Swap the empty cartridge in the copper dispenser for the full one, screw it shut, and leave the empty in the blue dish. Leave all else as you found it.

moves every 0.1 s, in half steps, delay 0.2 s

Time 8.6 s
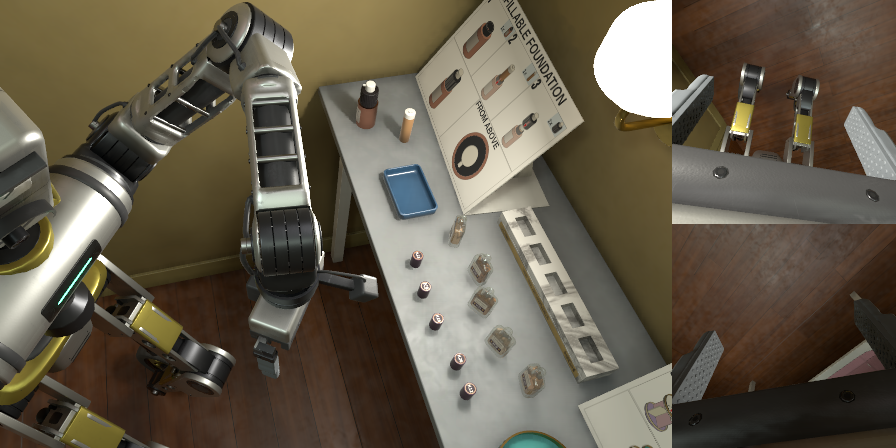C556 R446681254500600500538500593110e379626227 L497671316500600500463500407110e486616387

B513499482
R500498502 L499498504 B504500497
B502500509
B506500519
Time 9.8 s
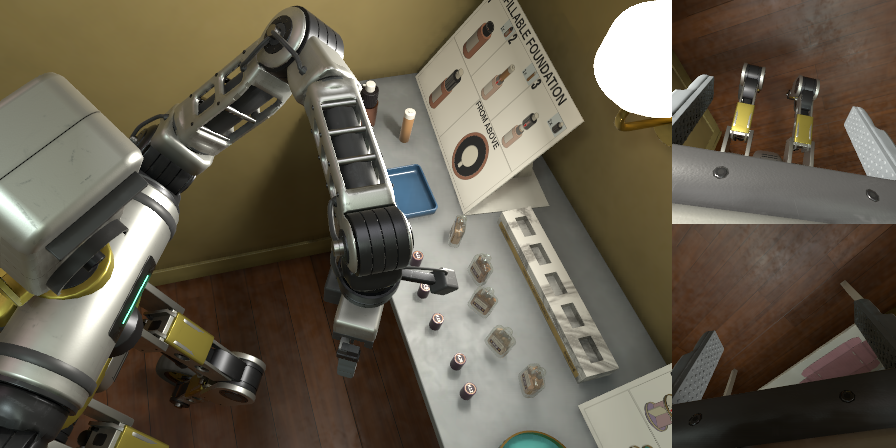C556 R481681257500600500520500598110e420626218 L520671327500600500480500402110e495616395

R500500502 B530502578
B531502580
B532503582
B532503583
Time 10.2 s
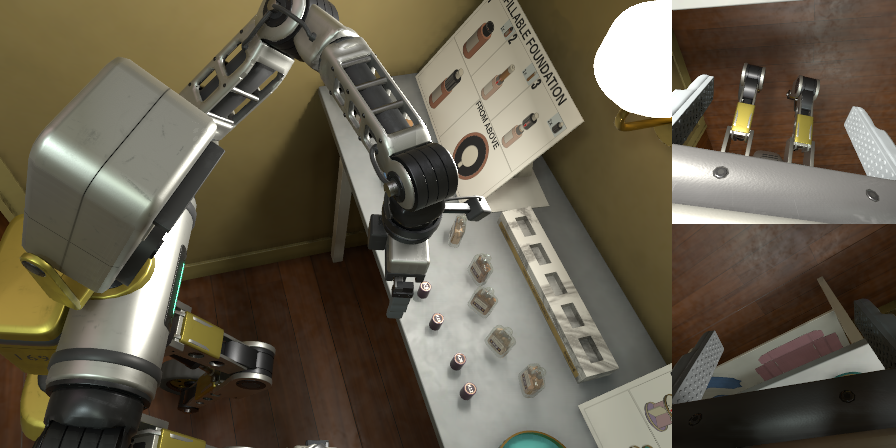C556 R511681272500600500497500600110e460626221 L532671349500600500503500400110e493616410

B532502583
B532502582
B531502580
B529502576
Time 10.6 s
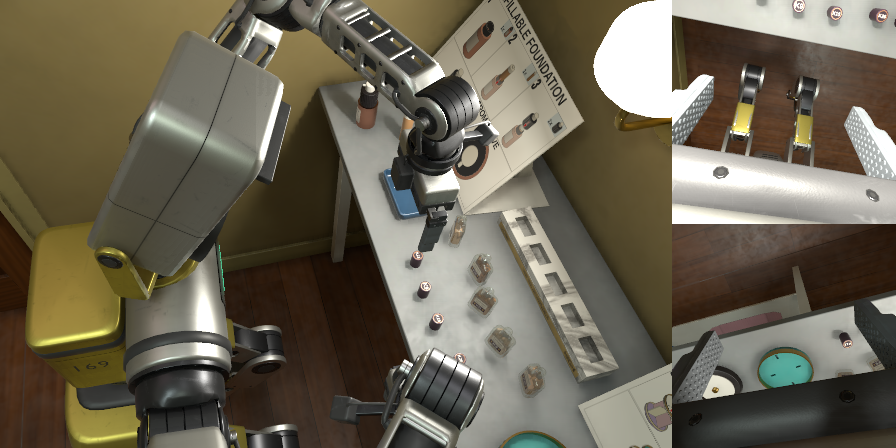C556 R537681295500600500473500596110e501626233 L539671375500600500527500404110e486616425

B528502572
B526502567
B524502561
B521501555
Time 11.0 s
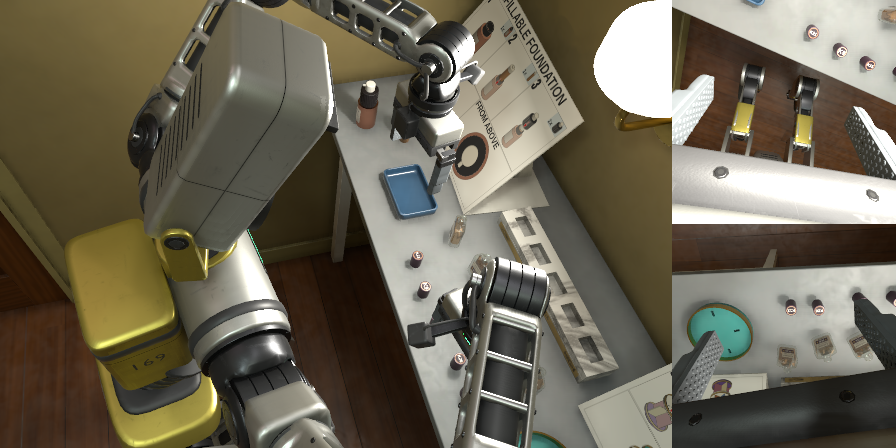C556 R556681321500600500453500588110e534626252 L540671400500600500547500412110e478616436

B518500548
R500500498 L500500498 B515500540
B512501531
B509501522
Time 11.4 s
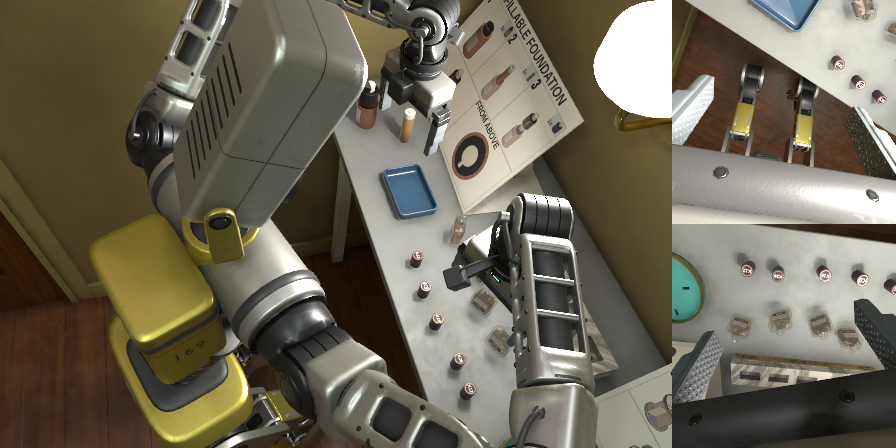C556 R565681340500600500440500580110e553626269 L538671415500600500560500420110e471616442

B506500514
R499500496 L502500498
hold
hold
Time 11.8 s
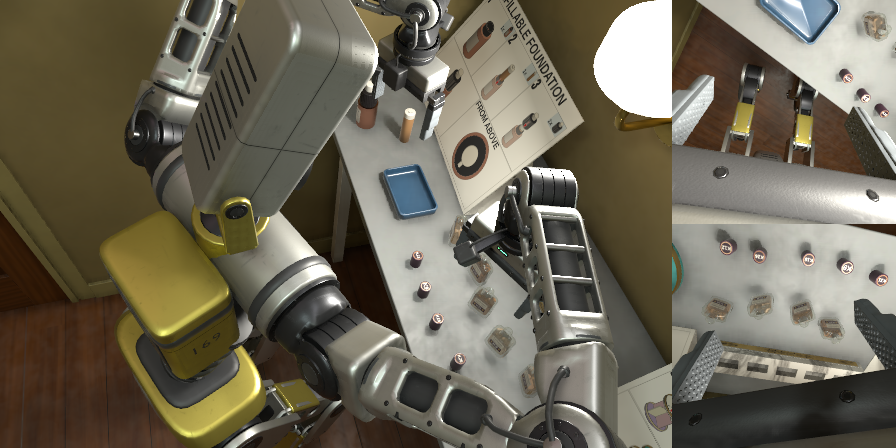C556 R567681346500600500437500577110e559626275 L537671421500600500564500423110e469616444

hold
hold
hold
hold
R502500498500502500500
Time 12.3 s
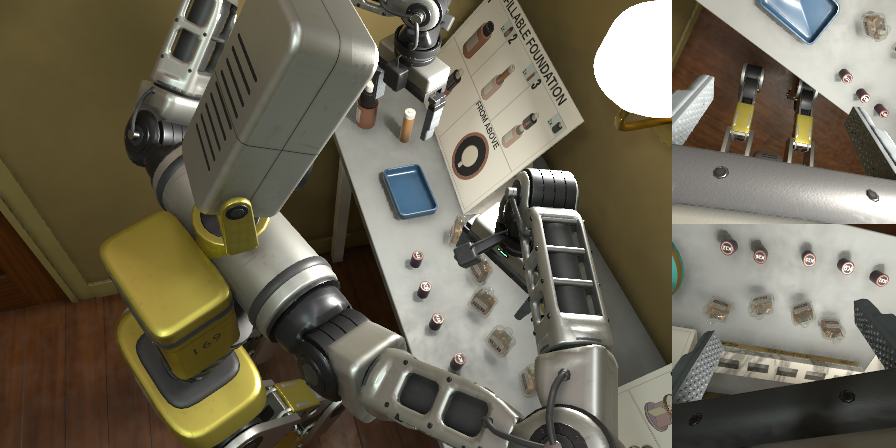C556 R567681346500600500437500577110e559626274 L537671420500600500563500423110e469616444

R503498495500504500500
R505498493502510500500
R508496488504514499500
R511496484504518501500e490508480
R513496481504524501500e488508478
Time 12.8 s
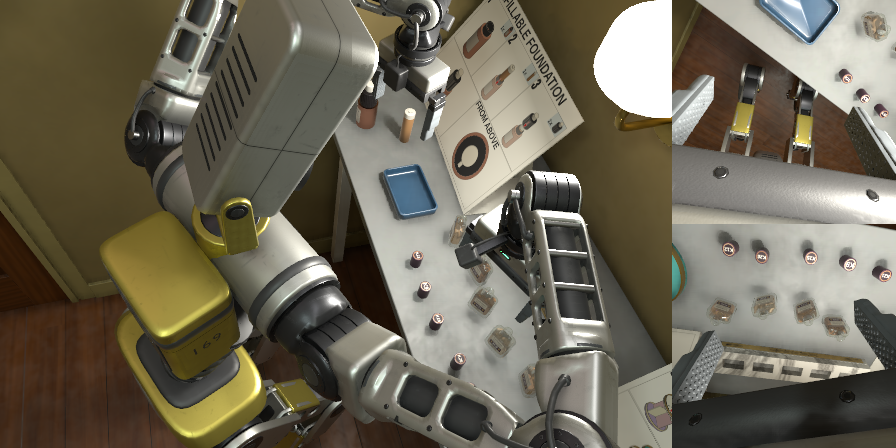C556 R568680344500600501442499581110e558628272 L537671420500600500563500423110e469616444

R512496479504528501500e489514474
R514496475507530503500e488522472
R515496473507532503500e488526468
R515500473507536505500e490530467
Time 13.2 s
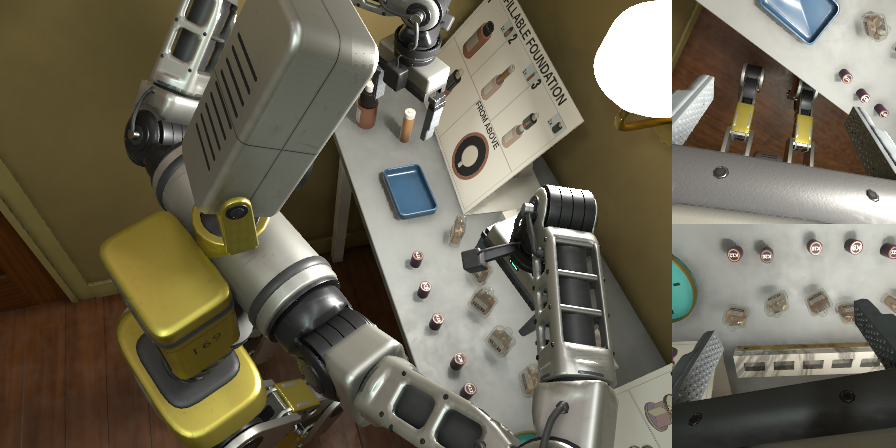C556 R570679340499600506459495591110e556631266 L537671420500600500563500423110e469616444

R514502475509538506500e490534467
R512504475510540508500e492540469
R510506476508540511500e495544473
R506508480509540513500e497548476
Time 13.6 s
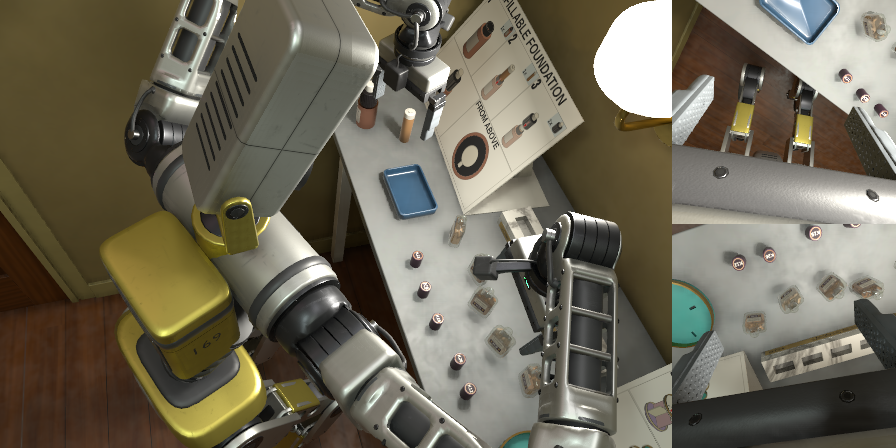C556 R573680334497599513486487598110e553639259 L537671420500600500563500423110e469616444

R505512485509538513500e500550480
R504514491509536515500e505552485
R502516498507536517500e511552492
R498516502505534517500e513554495
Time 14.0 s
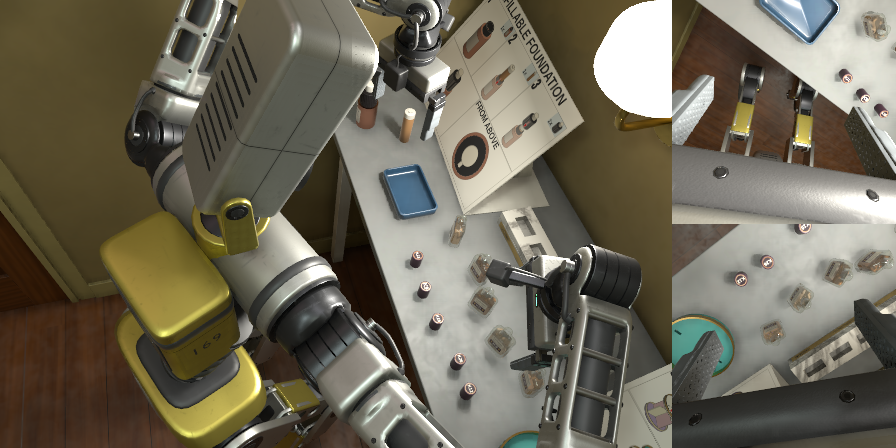C556 R575682331492597521516480597110e553650255 L537671420500600500563500423110e469616444

R496516509503530518500e519550504
R495514515503526518500e527550511
R494512522501526516500e530546519
R493510526497524515500e534538526
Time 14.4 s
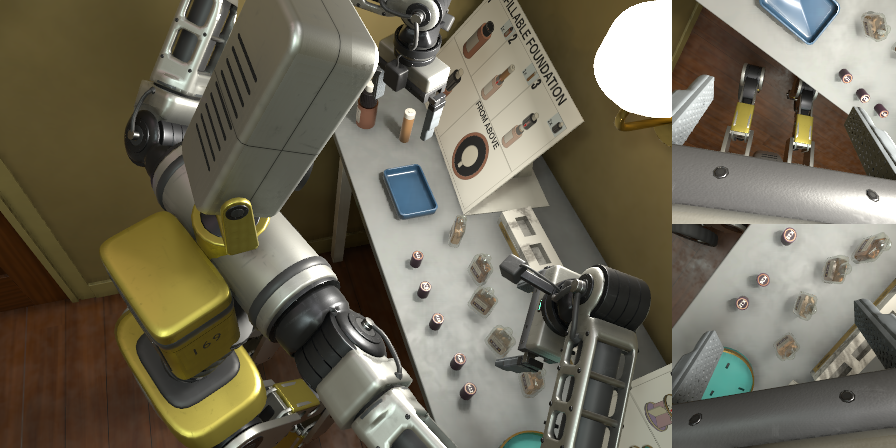C556 R574685332485595528541480589110e557661255 L537671420500600500563500423110e469616444

R491510528494520513500e535534532
R492506530494518511500e535524534 Le500500500
R490502532492518510500e534514538 Le498502500
R490498532489516506500e536506540
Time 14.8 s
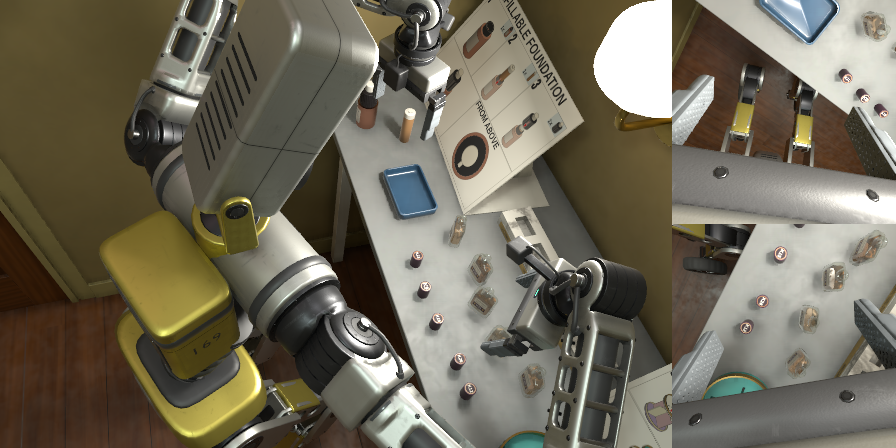C556 R572687338480594528556488582110e564668261 L537671420500600500563500423110e469616444

R492496530486516503500e533498543 Le500498500
R491496528486514501500e530490541 Le500502500
R493494526485514497500e526486540
R494492523487514494500e524480538 Le500496502
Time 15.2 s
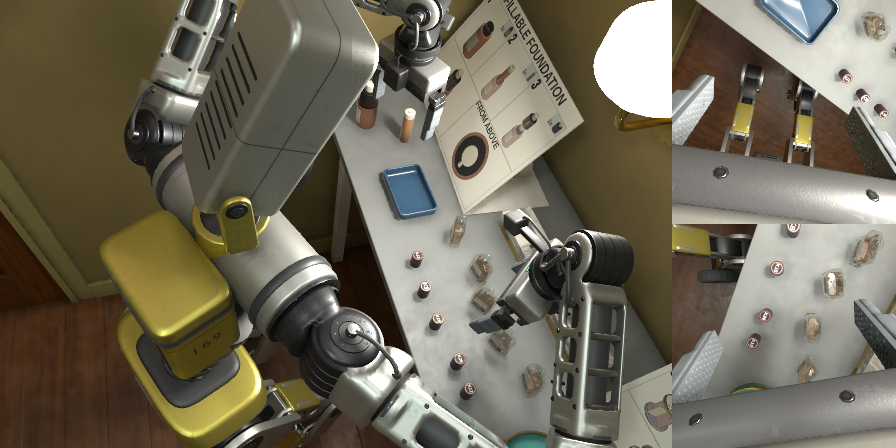C556 R570687345480596521566497575110e572668270 L537671420500600500563500423110e469616444

R494492520486514492500e519476535 Le500500502
R495490517486514492500e517476533
R497490515486514490500e514474532
R500490512488514490500e509470527
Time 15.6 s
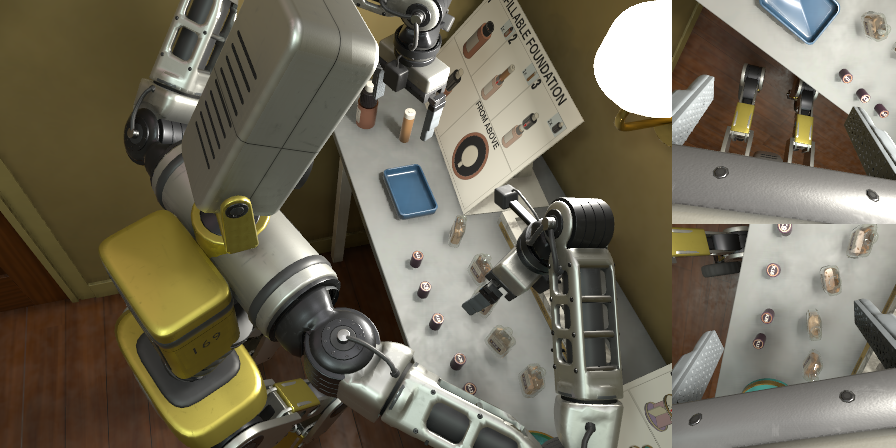C556 R569685349486598512573502568110e577663278 L537671420500600500563500423110e469615444

R500490510490512490500e506470523
R499490506490512490500e506476519
R501492504492510491500e503480518
R503492504493508493500e503482514
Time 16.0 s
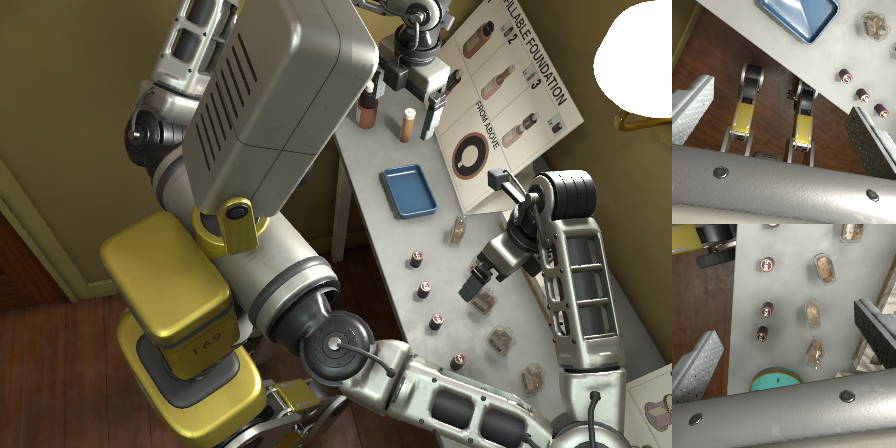C556 R569683352495600504580502560110e578657284 L537671420500600500563500423110e469616444

R501494504495506493500e502484510
R500496502497506494500
hold
hold
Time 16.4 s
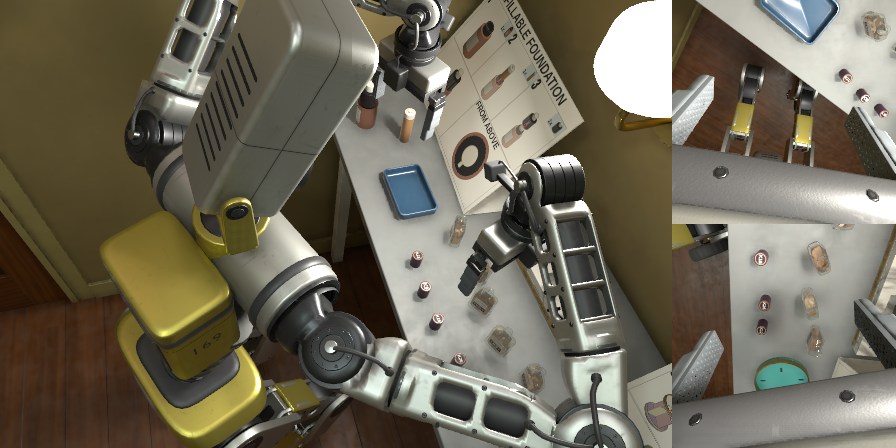C556 R569681352500600500583500556110e579654286 L537671420500600500563500423110e469616444

hold
Re493484495
Re488472490
Re486466489
